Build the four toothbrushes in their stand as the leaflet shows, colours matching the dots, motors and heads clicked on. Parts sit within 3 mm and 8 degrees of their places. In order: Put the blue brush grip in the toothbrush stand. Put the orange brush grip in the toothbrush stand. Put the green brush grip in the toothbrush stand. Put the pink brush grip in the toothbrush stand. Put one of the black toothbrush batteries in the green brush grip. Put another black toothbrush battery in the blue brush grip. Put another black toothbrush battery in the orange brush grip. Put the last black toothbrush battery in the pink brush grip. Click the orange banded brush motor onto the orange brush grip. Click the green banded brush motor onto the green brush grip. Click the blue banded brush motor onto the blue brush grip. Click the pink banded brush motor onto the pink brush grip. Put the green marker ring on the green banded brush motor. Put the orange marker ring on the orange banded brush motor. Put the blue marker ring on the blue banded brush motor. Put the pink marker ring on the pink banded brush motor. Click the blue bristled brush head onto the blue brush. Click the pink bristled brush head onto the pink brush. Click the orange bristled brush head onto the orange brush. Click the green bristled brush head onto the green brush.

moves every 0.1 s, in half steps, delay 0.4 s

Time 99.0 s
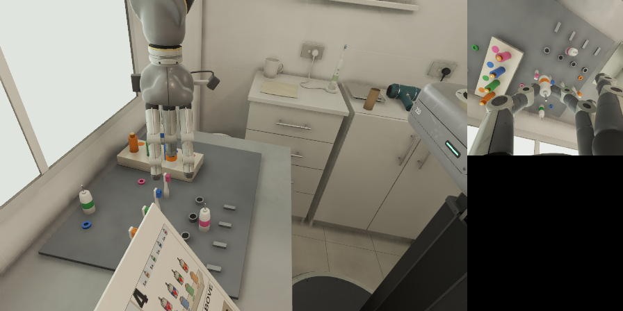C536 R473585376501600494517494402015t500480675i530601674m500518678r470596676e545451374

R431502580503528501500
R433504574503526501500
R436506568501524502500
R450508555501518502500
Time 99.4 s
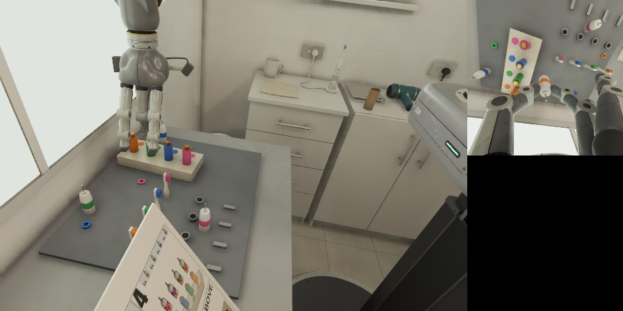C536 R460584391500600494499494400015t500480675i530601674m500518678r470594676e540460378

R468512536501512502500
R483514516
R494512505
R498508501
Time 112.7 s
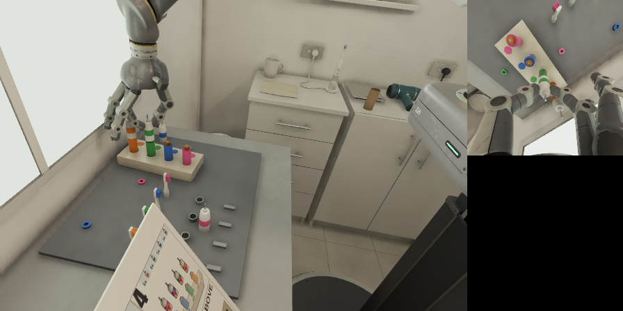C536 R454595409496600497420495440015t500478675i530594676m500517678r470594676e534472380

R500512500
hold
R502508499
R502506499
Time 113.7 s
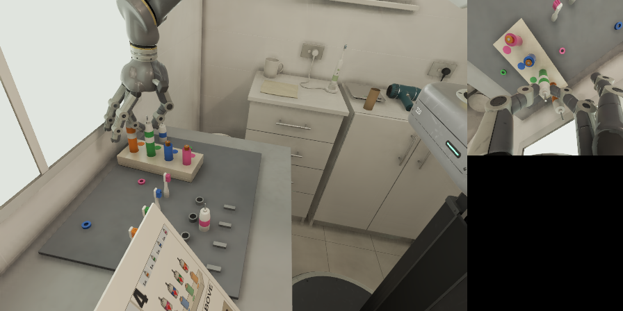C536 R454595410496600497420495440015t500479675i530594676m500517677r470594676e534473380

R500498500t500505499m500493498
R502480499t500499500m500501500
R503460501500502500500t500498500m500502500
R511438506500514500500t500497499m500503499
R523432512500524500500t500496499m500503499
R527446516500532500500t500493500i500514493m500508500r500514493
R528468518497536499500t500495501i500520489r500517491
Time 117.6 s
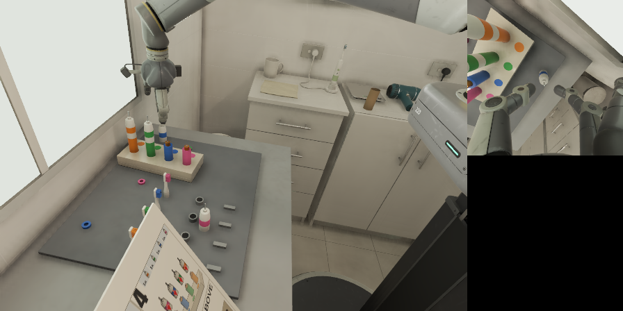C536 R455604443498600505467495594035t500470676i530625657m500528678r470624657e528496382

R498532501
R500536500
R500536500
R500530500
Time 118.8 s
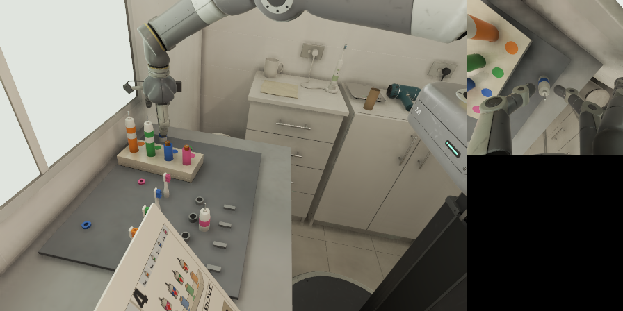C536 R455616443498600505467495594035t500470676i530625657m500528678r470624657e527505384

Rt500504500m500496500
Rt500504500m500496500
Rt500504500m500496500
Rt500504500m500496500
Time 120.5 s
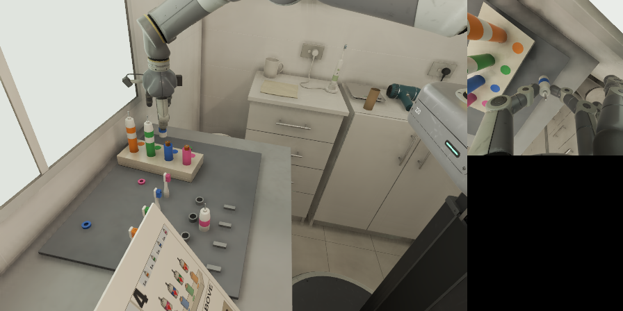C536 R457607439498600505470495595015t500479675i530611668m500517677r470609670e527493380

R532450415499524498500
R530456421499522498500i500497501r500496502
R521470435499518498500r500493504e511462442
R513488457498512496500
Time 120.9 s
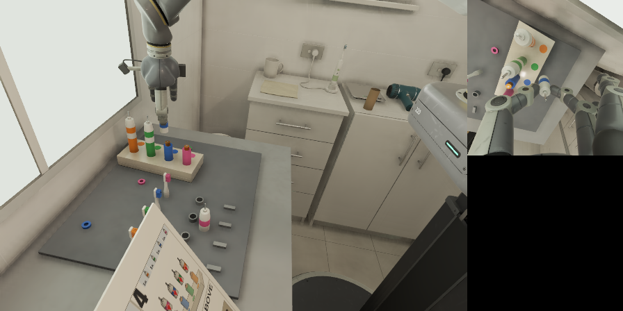C536 R462595424498600506485494599015t500479675i530602673m500517677r470607671e527477368

R507502477i500497501r500494503
R502508495499502498500
R502508499
Rr500497501
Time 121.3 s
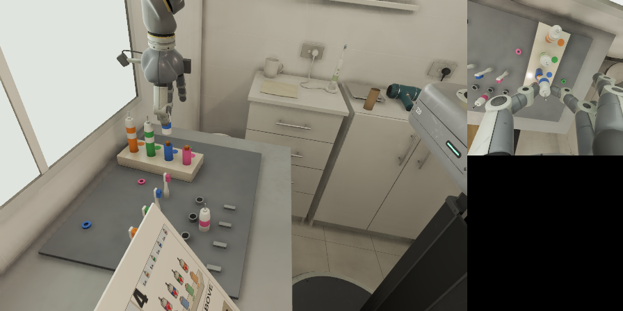C536 R467587408499600506500494600015t500479675i530598675m500517677r470603673e531463353

hold
hold
Rr500498501
hold
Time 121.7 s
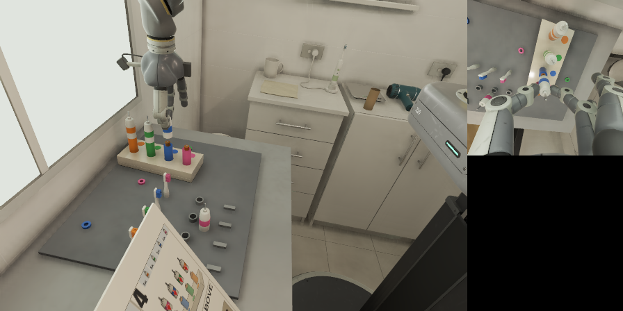C536 R468588406500600505501495600015t500479675i530595676m500517677r470598675e531463351

hold
R498506501
R498512501
R498516501
R500516500
R502514499
R500510500
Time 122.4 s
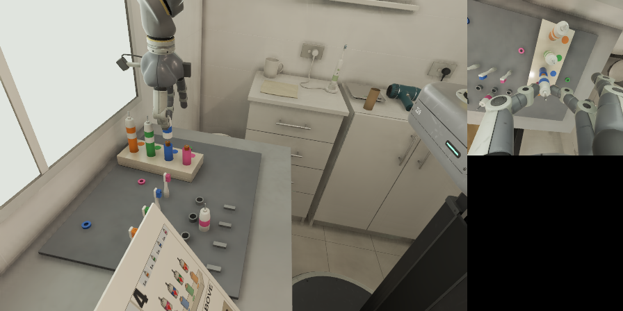C536 R468589406500600505501495600015t500479675i530595676m500517677r470595677e530463351

R500508500
R500506500
R500504500
R500502500
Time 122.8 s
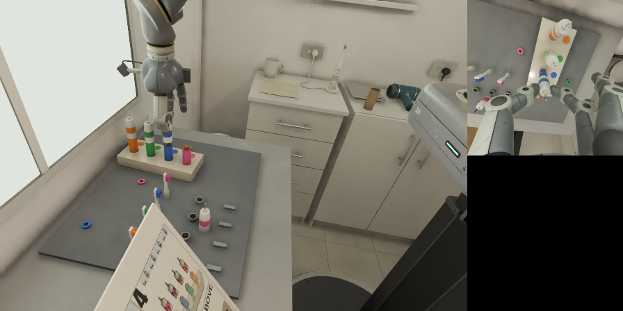C536 R468592406500600505501495600015t500479675i530595676m500517677r470594677e529465352

R500502500
hold
hold
hold
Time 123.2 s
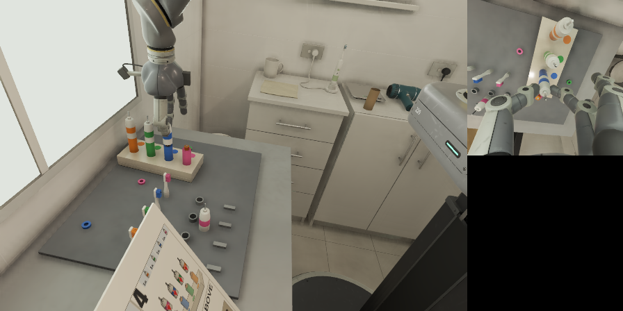C536 R467594406500600505501495600015t500479675i530595676m500517677r470594677e529466352

R500504500
R500508500
R500512500
R501510502
R502510499
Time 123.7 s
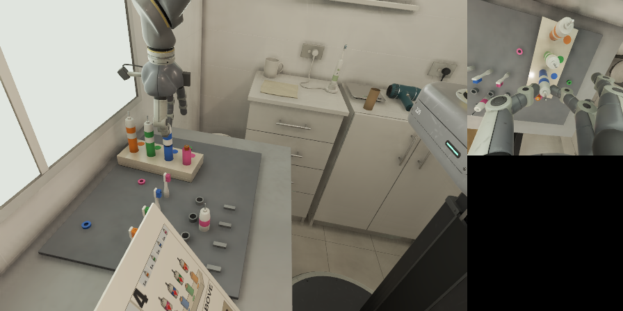C536 R467594406500600505501495600015t500479675i530595676m500517677r470594677e529467352

R502512499
R502512499
hold
R502510499
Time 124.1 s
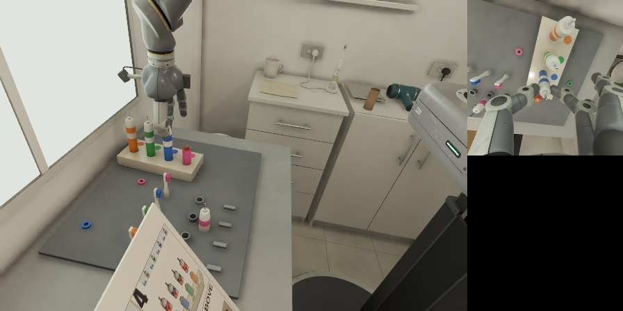C536 R467595407500600505501495600015t500479675i530595676m500517677r470594677e528467352

R502506499
R502504499
hold
R500504500
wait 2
R502504499
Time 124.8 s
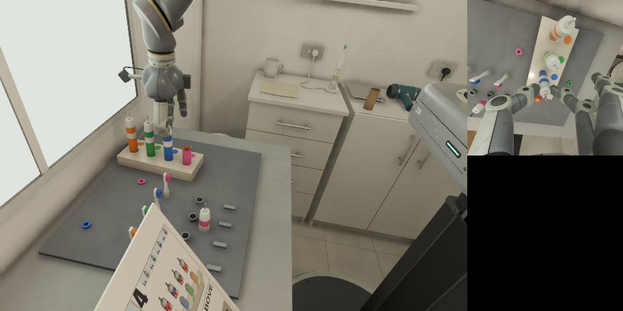C536 R467595407500600505501495600015t500479675i530595676m500518677r470594677e529467352

Rt500513495m500480492
R502502499t500505499m500493498
R500498500t500499500m500501500
R500484500t500498500m500502500
R501466497t500497500m500503500
R508444488500504500500t500496500m500503500
R515432476500510500500t500494500i500514492m500507500r500515492
R525444458500516500500i500517491r500517491
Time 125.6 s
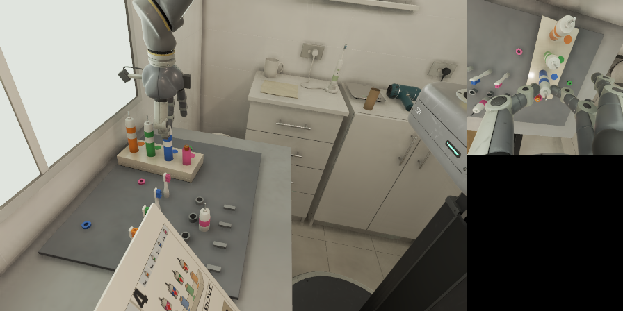C536 R467595407500600505501495600018t500478675i530595676m500520678r470594677e529467352

R534464443500522500500t500496500i500517490m500505500r500517490
R542486428499528498500i500515490r500516489
R549504419499532498500i500513490r500513490
R550522416499532498500i500511492r500511491
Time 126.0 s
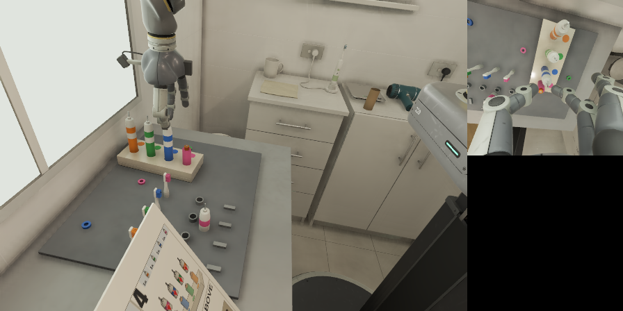C536 R470583403500600505506495600028t500473675i530601673m500524678r470601674e534457346

R548534417499532498500
R545540420499532498500i500503497
R546544422499530498500
R546548422500530500500
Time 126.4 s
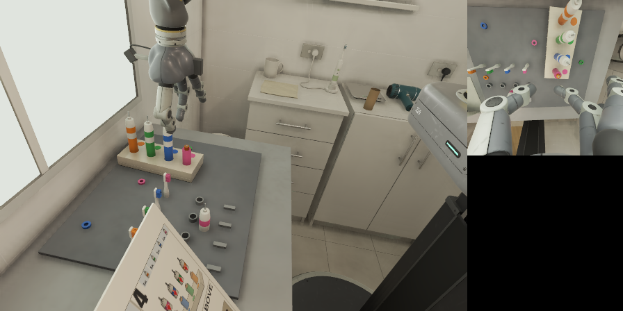C536 R478580389500600505525495597034t500471675i530618662m500528678r470619662e539451337

R543548426500528500500t500499500
R539548432499526498500
R535546440499522498500
R527536457500516500500
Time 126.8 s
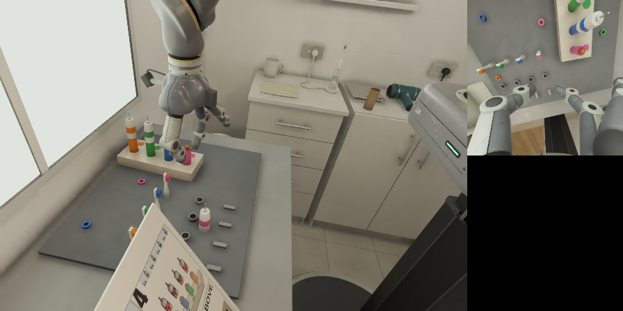C536 R488589371502600504548495588034t500470676i530624658m500528678r470624657e541450324

R516524473500510500500
R508516488500506500500
R503512497
hold
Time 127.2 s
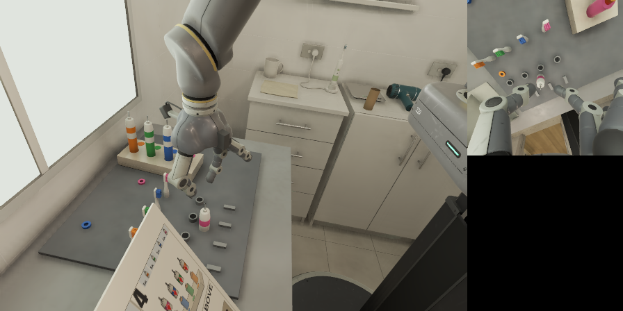C536 R497600354503600504566495575035t500470676i530624657m500528678r470624657e542454313

hold
hold
R500510500
R500522500
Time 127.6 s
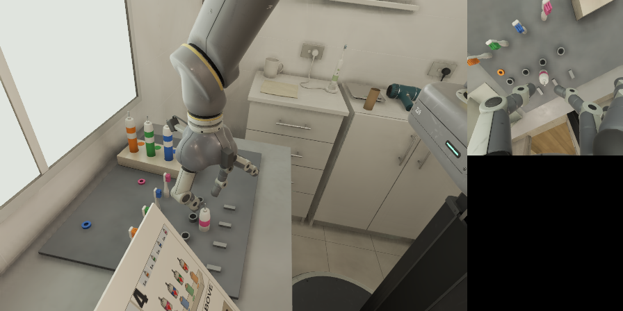C536 R499604352504600504568495573035t500470676i530624657m500528678r470624657e542455312

R501532502
R501536502
R500534500
R500530500
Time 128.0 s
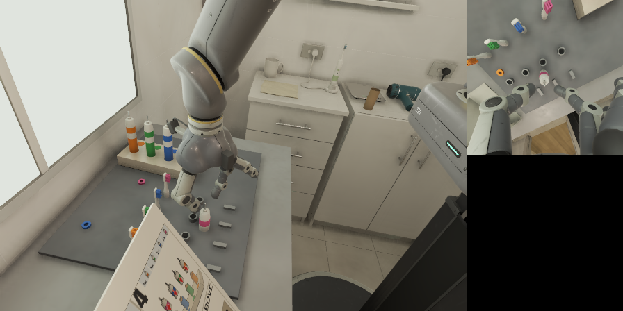C536 R499605352504600504568495573035t500470676i530624657m500528678r470624657e541456312

R500522500
R502516499
R500508500
hold
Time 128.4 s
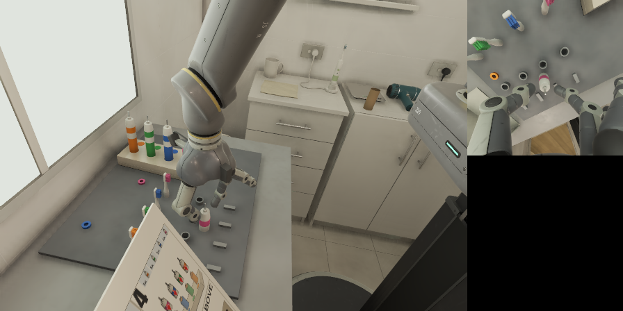C536 R499613352504600504568494573035t500470676i530624657m500528678r470624657e536462313

hold
hold
Rt500504500m500496500
hold
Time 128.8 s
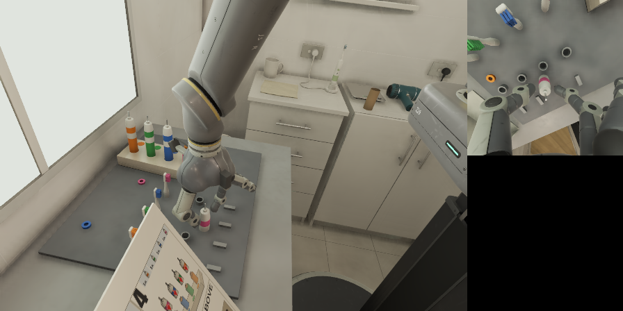C536 R499616352504600504568495573035t500470676i530624657m500528678r470624657e535463314

Rt500504500m500496500
Rt500504500m500496500
Rt500504500m500496500
Rt500504500m500496500
Rt500504500m500496500
Rt500504500m500496500
Rt500501500m500499500
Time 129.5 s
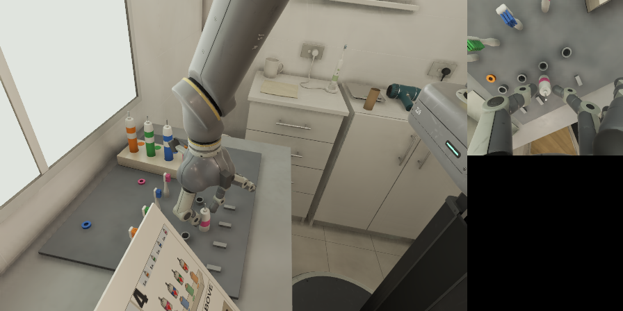C536 R499616352504600504568495573027t500474675i530624657m500523678r470624657e535463314

Rt500505498i500498502m500490496r500498502
Rt500512495i500495504m500480491r500493506
Rt500518493i500493506m500472487
R501490502i500492506r500492506
R499470503i500492506r500492506
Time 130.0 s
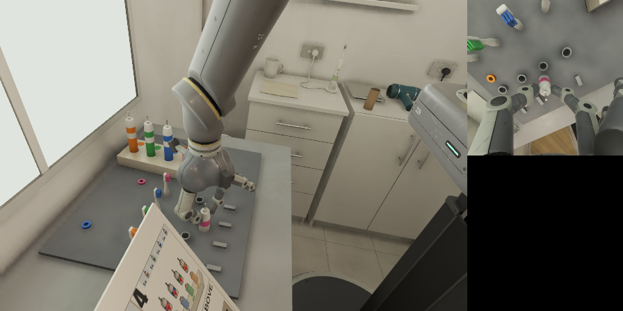C536 R499616352503600504568495573019t500478676i530624657m500519678r470624657e535463314

R494450516500502500500t500517493i500492506r500492506
R487438539500506500500i500492505r500492505
R479438565500512500500i500492505r500492505
R472444583499514498500i500492505r500492505
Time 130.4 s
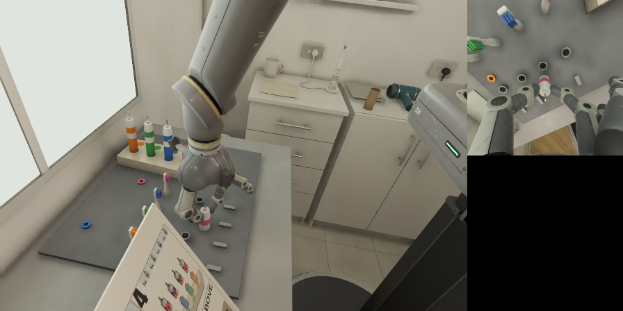C536 R499613352503600504568495573015t500479675i530616664m500518677r470615664e537461313

R469450591499516498500i500492505r500492505
R466456594500516500500i500492504r500492504
R466462594500516500500i500492504
R465466597500516500500i500493504
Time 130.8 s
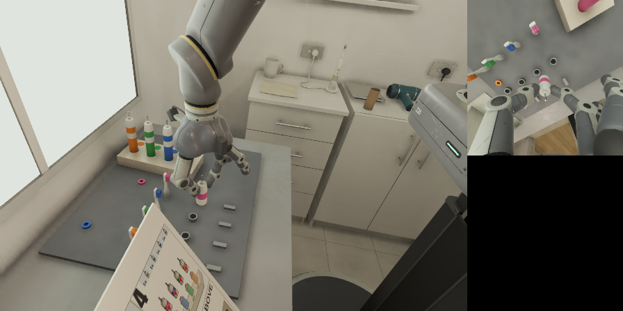C536 R496601362503600504573495568015t500479675i530608669m500518677r470607670e539456316

R466468594500516500500r500496502
R468472589500516500500
R476482572500512500500
R482496548501508502500
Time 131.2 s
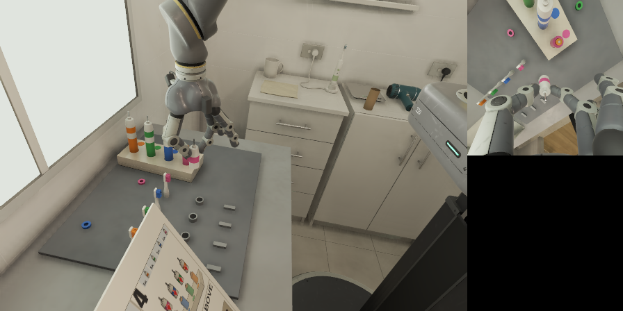C536 R488592383504600503581495559015t500479675i530598674m500518677r470598675e536456326

R491506524501504502500
R497508508
R500508500
hold
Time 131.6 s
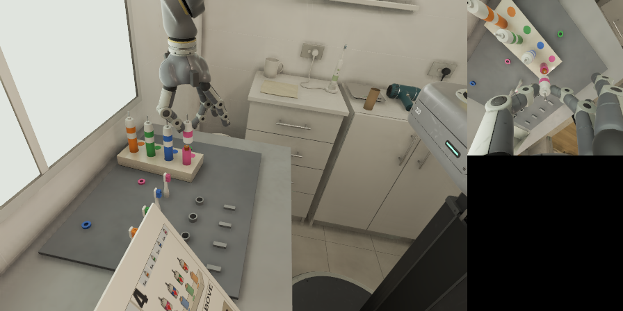C536 R482587402505600502587495550015t500479675i530595677m500518677r470595677e531462338

hold
hold
hold
hold
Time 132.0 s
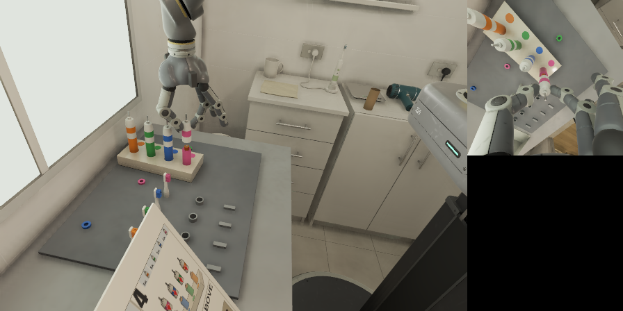C536 R481589403504600502587495549015t500479675i530595677m500518677r470595677e530463339

hold
R500504500
R500510500
R498516501
R498516501
R500512500
R502508499
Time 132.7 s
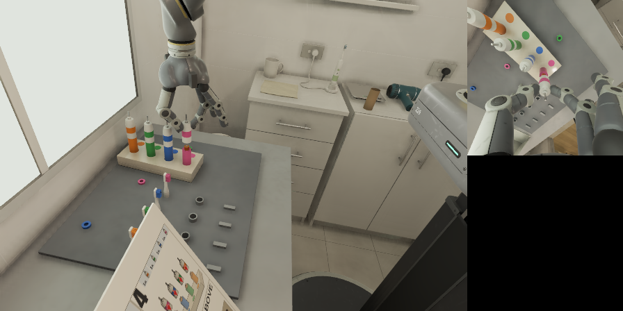C536 R481589403504600503587495549015t500479675i530595677m500518677r470595677e530463339

R502508499
R500506500
R500504500
R500504500
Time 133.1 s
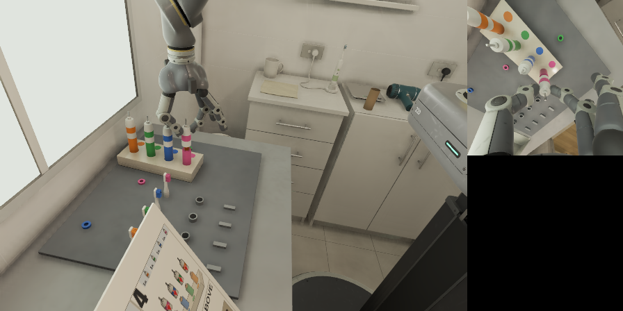C536 R481592403504600503587495549015t500479675i530595677m500518677r470595677e529465339

hold
hold
hold
R500504500
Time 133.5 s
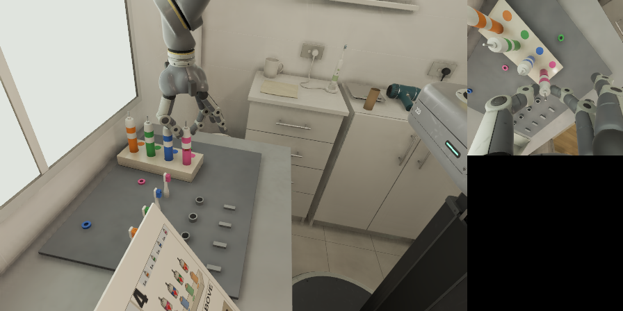C536 R481593403504600502587495549015t500479675i530595677m500518677r470595677e529466339

R500510500
R500512500
R500510500
R502510499
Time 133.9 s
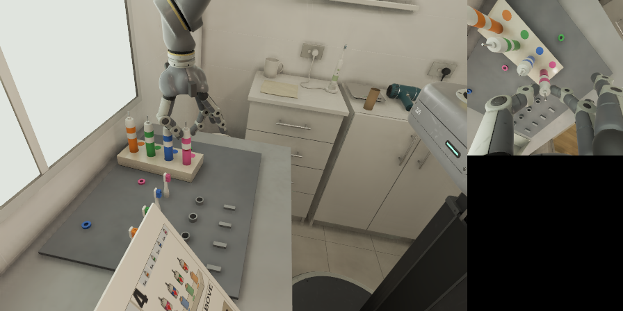C536 R481594403504600503587495549015t500479675i530595677m500518677r470595677e529466340

R500510500
R500512500
hold
R502508499
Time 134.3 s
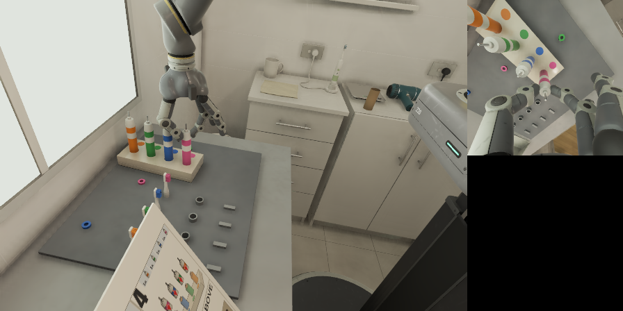C536 R481596403504600503587495549015t500479675i530595677m500518677r470595677e528467340

R502506499
R500504500
R500502500
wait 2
Rt500513496i500501499m500481493r500502499
Rt500493505i500509495m500500503r500510495
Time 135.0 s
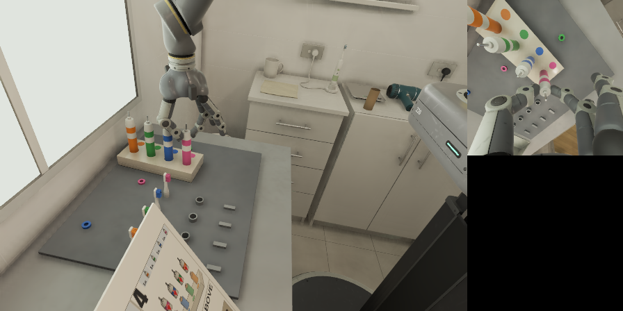C536 R481596403504600503587495549015t500479675i530595677m500518677r470595677e528467340

Rt500462509i500517491m500535508r500517491
Rt500440505i500517490m500559505r500517490
Rt500440499i500519487m500557501r500516489
Rt500455493i500513490m500538495r500513490
Ri500512490m500524493r500512490
hold
